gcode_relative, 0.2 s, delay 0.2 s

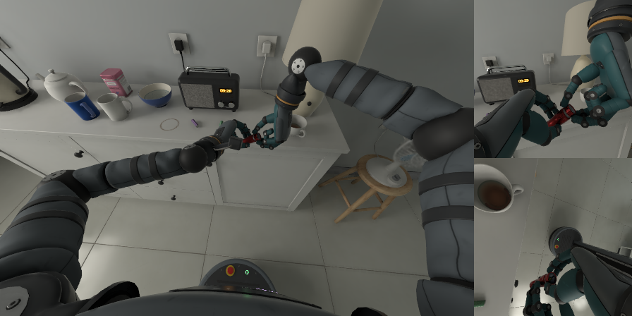R 490 -32 117, 19 70 -69, -45 -57 -69, 18, tips 15 30 124, 23 62 125, 6 63 125, -10 41 57, -22 41 52. L 497 6 90, 35 -59 -73, -93 -10 -36, 16, tips 15 -31 124, 23 -62 125, 7 -62 125, -10 -43 56, -22 -42 51. Camera 130 7 468, 61 5 -79, 8 -100 0

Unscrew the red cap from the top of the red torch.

T1 G91 G1 X-0.9 Y-0.4 Z-0.5 A-6.1 B-14.6 C16.3 S3.3
T2 G91 G1 X1.8 Y-0.5 Z0.2 A1.7 B7.1 C-6.7 S1.3
T2 M100 (thumb) 1.5 -0.1 -0.1
T2 M100 (index) 1.1 0.5 -1.0
